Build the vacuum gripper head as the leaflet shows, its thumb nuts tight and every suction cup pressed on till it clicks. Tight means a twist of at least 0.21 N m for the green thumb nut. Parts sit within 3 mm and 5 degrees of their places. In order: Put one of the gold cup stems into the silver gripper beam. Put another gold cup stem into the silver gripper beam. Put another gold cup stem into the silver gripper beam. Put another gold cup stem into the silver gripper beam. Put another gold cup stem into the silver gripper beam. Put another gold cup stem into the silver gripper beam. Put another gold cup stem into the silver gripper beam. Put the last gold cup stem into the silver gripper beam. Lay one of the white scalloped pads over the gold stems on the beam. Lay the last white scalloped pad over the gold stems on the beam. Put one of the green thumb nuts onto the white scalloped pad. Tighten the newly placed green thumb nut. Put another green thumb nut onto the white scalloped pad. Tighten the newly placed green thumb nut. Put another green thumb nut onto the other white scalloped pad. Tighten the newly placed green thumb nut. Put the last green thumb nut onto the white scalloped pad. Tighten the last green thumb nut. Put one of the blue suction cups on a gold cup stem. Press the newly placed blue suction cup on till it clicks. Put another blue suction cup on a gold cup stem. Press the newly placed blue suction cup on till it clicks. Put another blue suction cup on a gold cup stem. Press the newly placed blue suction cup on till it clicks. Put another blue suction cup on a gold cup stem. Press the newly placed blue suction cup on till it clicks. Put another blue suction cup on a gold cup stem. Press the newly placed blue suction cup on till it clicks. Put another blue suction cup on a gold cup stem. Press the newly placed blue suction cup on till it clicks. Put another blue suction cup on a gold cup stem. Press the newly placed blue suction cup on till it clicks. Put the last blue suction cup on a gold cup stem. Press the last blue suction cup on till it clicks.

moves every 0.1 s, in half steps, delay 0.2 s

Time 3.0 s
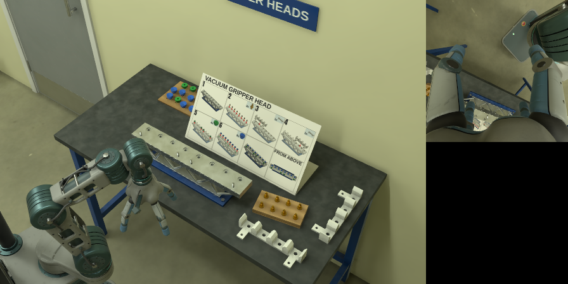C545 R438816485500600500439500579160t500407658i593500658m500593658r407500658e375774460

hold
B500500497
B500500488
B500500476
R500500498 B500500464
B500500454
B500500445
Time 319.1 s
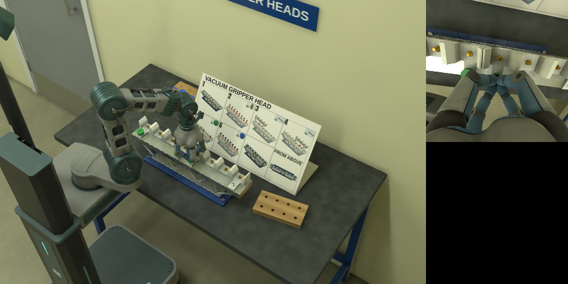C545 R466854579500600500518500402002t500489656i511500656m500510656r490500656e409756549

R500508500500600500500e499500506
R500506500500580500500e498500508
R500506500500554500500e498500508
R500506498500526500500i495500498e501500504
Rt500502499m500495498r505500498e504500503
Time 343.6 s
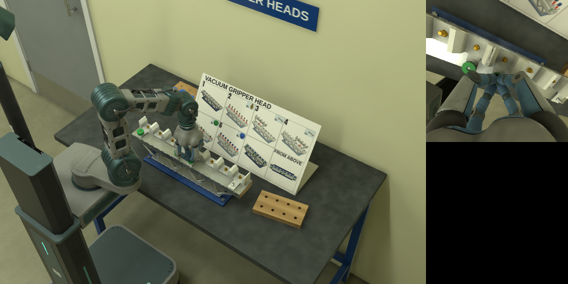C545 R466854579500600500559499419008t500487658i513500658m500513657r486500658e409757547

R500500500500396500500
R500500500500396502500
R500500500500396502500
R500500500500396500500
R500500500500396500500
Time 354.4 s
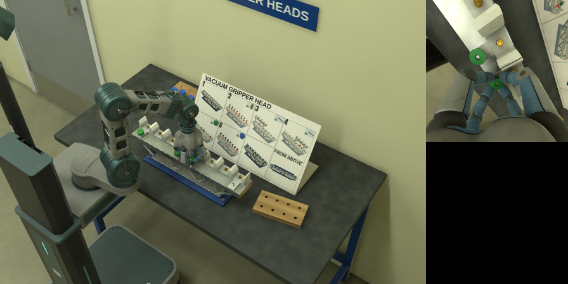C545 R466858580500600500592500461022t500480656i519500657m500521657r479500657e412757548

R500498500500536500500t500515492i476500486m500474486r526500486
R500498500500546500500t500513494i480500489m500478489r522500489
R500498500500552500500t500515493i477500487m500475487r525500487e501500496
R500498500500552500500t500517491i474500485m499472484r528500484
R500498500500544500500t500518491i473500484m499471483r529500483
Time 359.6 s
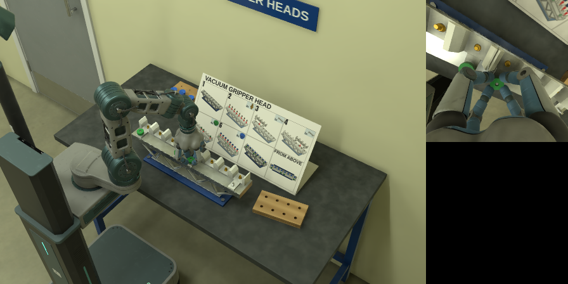C545 R466858580501600500559499420023t500480656i520500656m500521657r478500657e412757549

hold
hold
Rt500508496i486500493m500486493r515500493
Rt500501500i501500500m500501500r501500500
Rt500499500r499500500
R500494500
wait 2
Rr502500499
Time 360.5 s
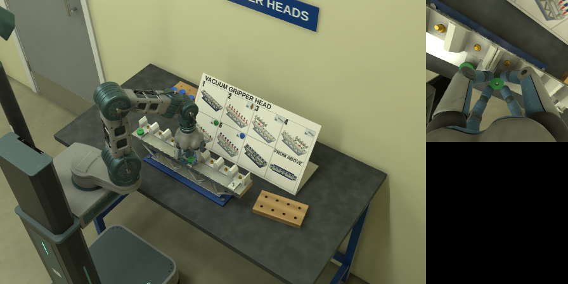C545 R466858580501600500558499419028t500477656i523500657m500524657r476500658e411757549

Rt500502499i498500499m500498499
Rr503500499
R498496500
R498478500t500502499i497500499m500497499
R498460500r503500498e487500483
R498448502t500501500i499500499m500499499r501500499
R495448507t500496501i505500500m500504500r496500500
R481456523500488502500t500494502i507500501m500505501r494500501
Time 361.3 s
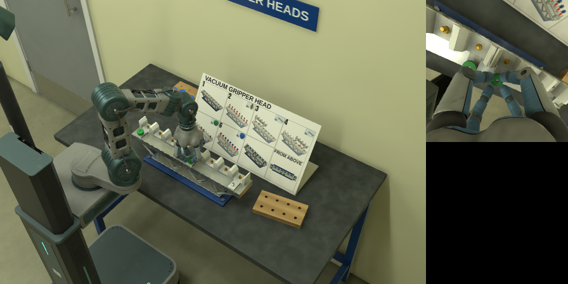C545 R466853580501600500558499418024t500479655i520500656m500522656r478500657e409756547

R468468537500476502500m500505501
R454480550500468502500m500503501
R444486558500464500500i502500501
R441486564500460500500t500499500
R440484566500460502500
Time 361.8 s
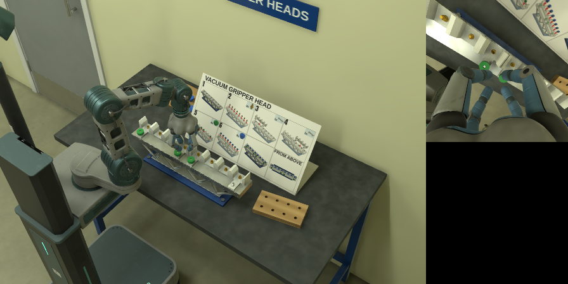C545 R460843587500600500569500427034t500474657i526500657m500526657r473500657e405757545

R442486566500460502500
R442486566500460502500
R440484566500460502500
R443484564502460500500
R447488565502462500500
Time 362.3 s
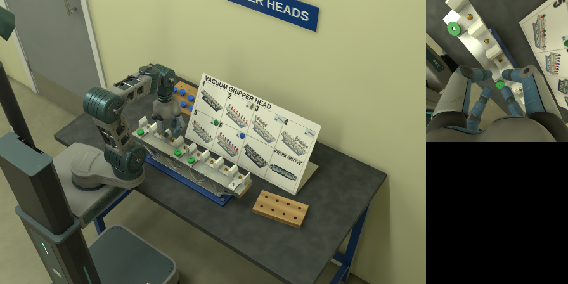C545 R444839604501600499590499457035t500473657i527500657m500527657r473500657e405757545

R450488568500462502500
R458492571500460502500
R466496573500460500500
R474498570502460500500
R482500570500460500500
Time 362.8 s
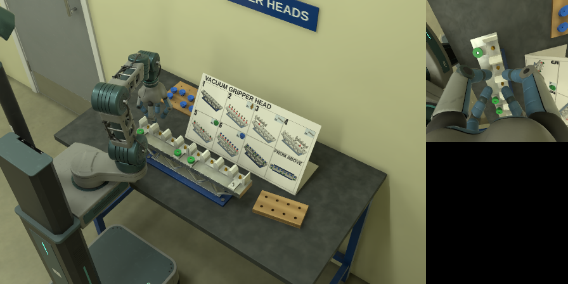C545 R431836621500600499600500491035t500473657i527500657m500527657r473500657e410757554

R492504572500462500500
R498508573500462500500
R504512574502460500500
R510514575502460500500
R513512578502460500500
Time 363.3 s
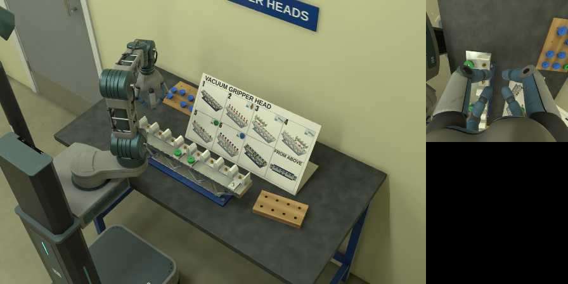C545 R427837640500600499596500527035t500473657i527500657m500527657r473500657e413757571

R515512578500462500500
R516512576500462500500
R518514575502460498500e515522570
R523516572502460498500
R530520565502462498500
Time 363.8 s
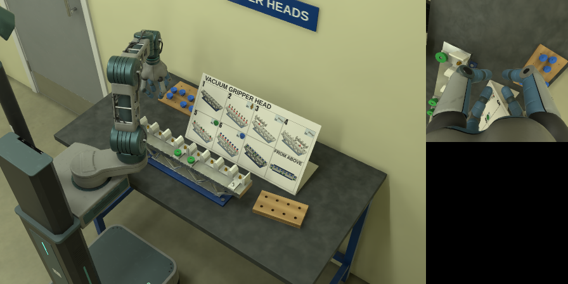C545 R430840660500600499580501559035t500473657i527500657m500527657r473500657e416759592

R542526565503462496500
R553532563505462495500
R566538558505462493500
R578542552505464493500
R580544548505464493500
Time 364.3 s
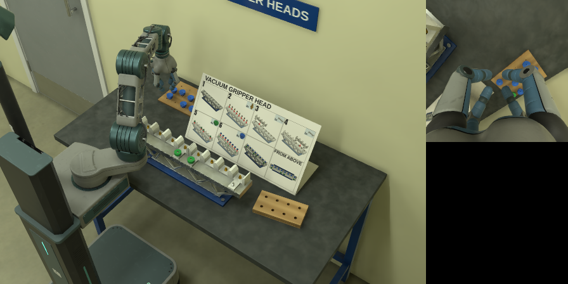C545 R439846678501600501554499584035t500473657i527500657m500527657r473500657e420766609

R583546545508464491500
R583546543508464491500
R581546544506466491500
R579550544506468491500
R571558544505470493500
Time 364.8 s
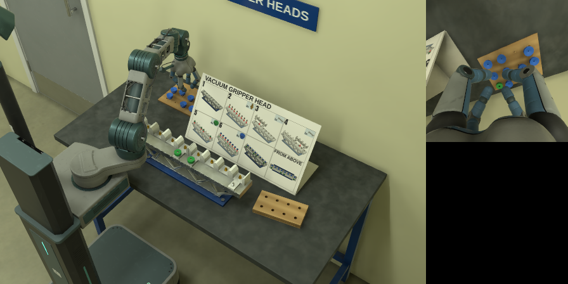C545 R460857691506600506523493597035t500473657i527500657m500527657r473500657e429777622

R559564542505482495500
R543568539e525568539
R528558532
R518544522
R510522512
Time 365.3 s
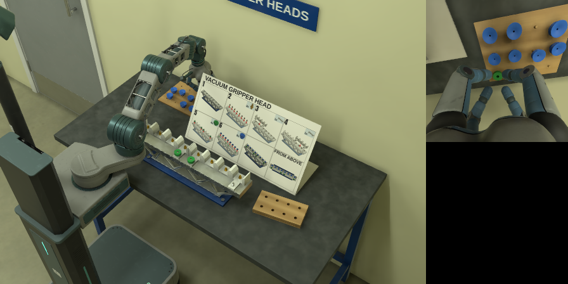C545 R477873702508599510503489599035t500473657i527500657m500527657r473500657e437792634

hold
hold
hold
hold
hold
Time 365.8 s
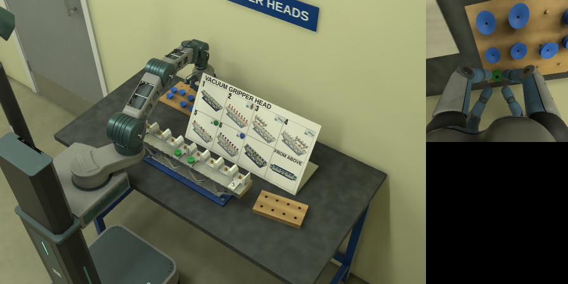C545 R479879705509599511503489599035t500473657i527500657m500527657r473500657e438798637

hold
R500510500
R498520502
R498524502
R500522502
R500520500
R500520500
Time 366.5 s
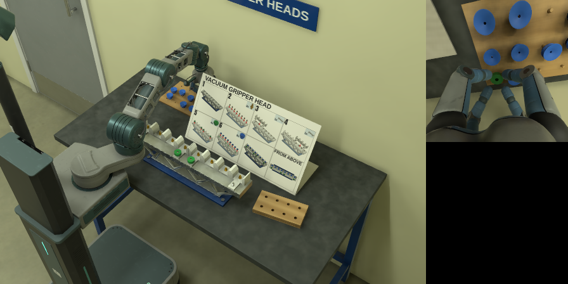C545 R479882705509599511503489599035t500473657i527500657m500527657r473500657e438799638

R500512500
hold
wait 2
Rt500504500i495500500m500496500r504500500
hold
Rt500504500i495500500m500495500r504500500
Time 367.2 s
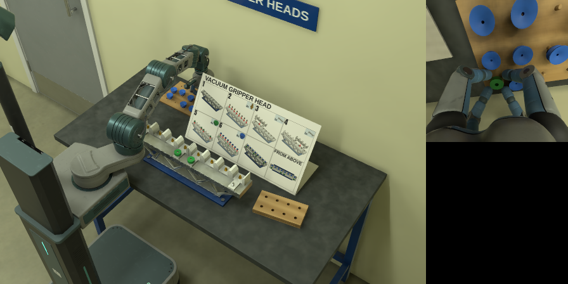C545 R479886706509599511503489599035t500473657i527500657m500527657r473500657e439801638

Rt500504500i495500500m500495500r504500500
Rt500504500i495500500m500495500r504500500
Rt500501500i499500500m500499500r501500500
Rt500504497i493500496m500492496r507500496
Rt500509495i486500492m500485492r514500493
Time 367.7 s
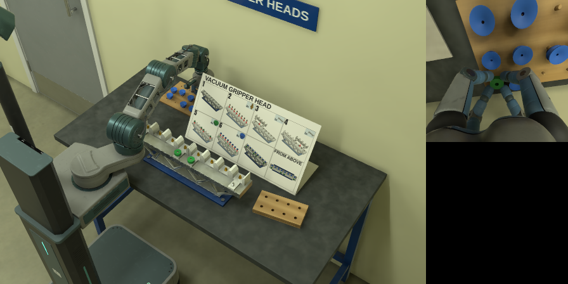C545 R479886706509599511503489599026t500478658i522500658m500523658r477500658e439801638

Rt500512494i481500490m500481490r518500491
Rt500511495i483500491m500483491
R500500500
hold
hold
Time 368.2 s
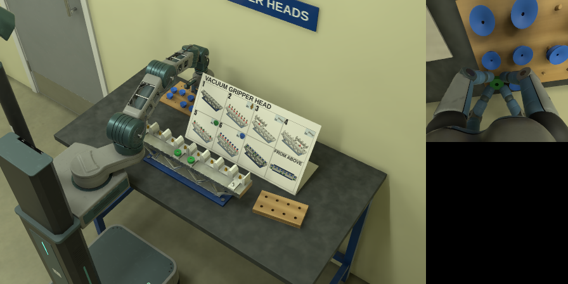C545 R479886706509599511503489599023t500479656i520500657m500521657r478500657e439801638

hold
R500482500
R500464500
R496454497500498500500
R489454494
R471452482500494500500
R451450470500490500500
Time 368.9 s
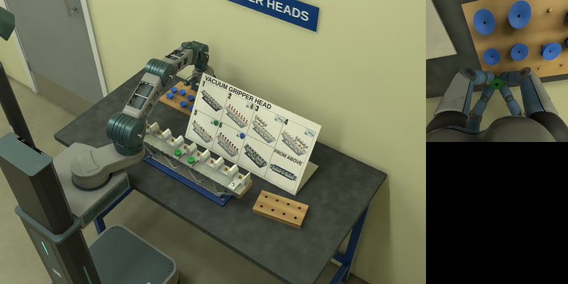C545 R479880705509599511503488599023t500479656i520500657m500521657r478500657e438798637

R436446461498488500500
R429442456498488502500
R426440453500486502500
R427440447500486502500e468444433
R430444442498484502500
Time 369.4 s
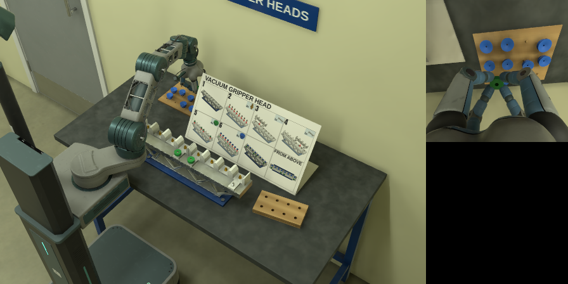C545 R466867698508599512494489599023t500479656i520500657m500521657r478500657e432783627

R433448434498484502500
R439454423498482502500
R445460414498482502500
R452466409498482502500
R455468408500482502500
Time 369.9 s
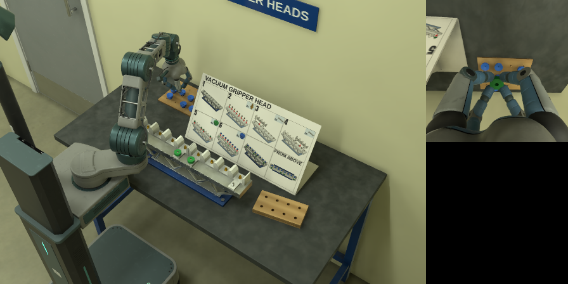C545 R448852682507599513480488597023t500479656i520500657m500521657r478500657e423768607

R455470406500482502500
R455470406498482502500
R459472407498480502500
R464472403498480502500
R475474399498480502500
